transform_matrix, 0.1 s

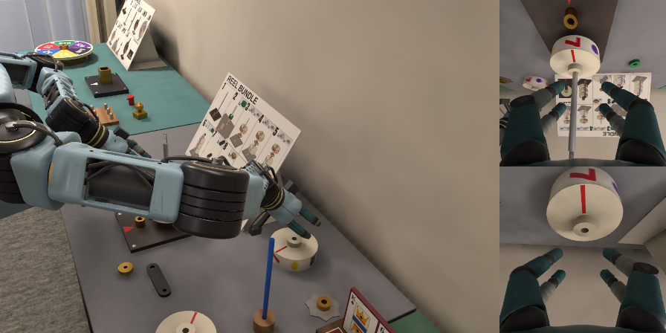R 600 -336 105, 68 -9 -73, 13 99 0, 55, tips 18 -36 131, 19 36 131, -19 35 131, -19 -35 131. L 389 -6 165, 65 -22 -73, 31 95 0, 51, tips 18 34 131, 19 -34 131, -19 -34 131, -19 34 131. Base. Camera -70 -842 768, 59 61 -53, 74 -67 5
right matrix: -0.723 0.135 0.677 0.600 0.099 0.991 -0.091 -0.336 -0.683 0.001 -0.730 0.105; gripper: 0.055; thumb: 0.018 -0.036 0.131; index: 0.019 0.036 0.131; middle: -0.019 0.035 0.131; ring: -0.019 -0.035 0.131
left matrix: -0.689 0.315 0.653 0.389 0.229 0.949 -0.216 -0.006 -0.688 0.001 -0.726 0.165; gripper: 0.051; thumb: 0.018 0.034 0.131; index: 0.019 -0.034 0.131; middle: -0.019 -0.034 0.131; ring: -0.019 0.034 0.131
base: 0.000 0.000 0.000

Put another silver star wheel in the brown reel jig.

right matrix: -0.724 0.135 0.677 0.600 0.098 0.991 -0.093 -0.335 -0.683 -0.001 -0.730 0.105; thumb: 0.019 -0.036 0.131; ring: -0.019 -0.034 0.131
left matrix: -0.658 0.436 0.614 0.401 0.322 0.900 -0.294 0.052 -0.681 0.004 -0.732 0.161; gripper: 0.052; thumb: 0.019 0.034 0.131; middle: -0.019 -0.033 0.131
